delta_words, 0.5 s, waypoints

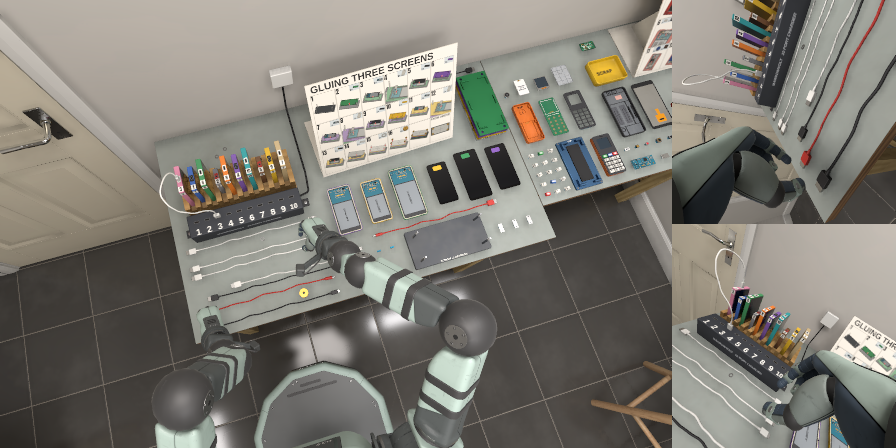R -57 1062 248, -32 94 -10, -28 0 96, 13, tips 12 22 104, 12 57 105, 5 37 63, -8 34 55. L -301 1191 56, -35 93 -10, 28 0 -96, 13, tips 12 -22 104, 13 -57 106, 5 -36 62, -8 -34 56. Base. Camera 1253, 2 96 26, 100 -2 0

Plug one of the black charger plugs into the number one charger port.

R right 59 down 79 near 63 tipaway 3 tipright 9 open 1t500500500i500500500m500500500r500500500 L left 4 down 44 near 9 tipnear 5 tipleft 16t500500500i499501500m500500500r500500499 B500500500
